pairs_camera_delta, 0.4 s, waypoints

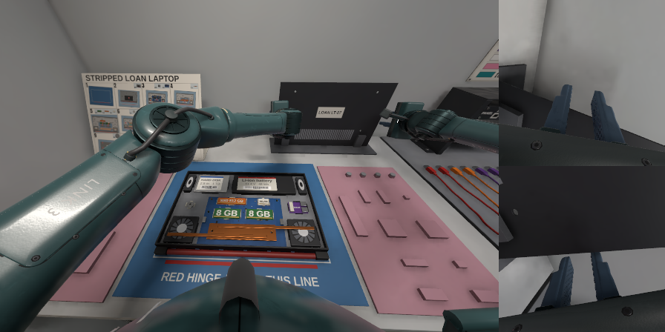R 509 -178 623, 13 -34 93, 5 -94 -35, 23. L 88 -186 631, -8 -34 94, -2 -94 -35, 25. Base. Head -2 41. Camera 402, 0 -75 -66

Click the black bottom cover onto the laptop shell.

R: position x=-12 y=+0 z=+0 rotation rx=-0.2 ry=+0.0 rz=+0.2 | L: position x=+13 y=+0 z=+0 rotation rx=+0.1 ry=-0.1 rz=-0.2 | base forward=+0 left=+0 turn_left=+0.0 | head pan=+0.2 tilt=+0.0
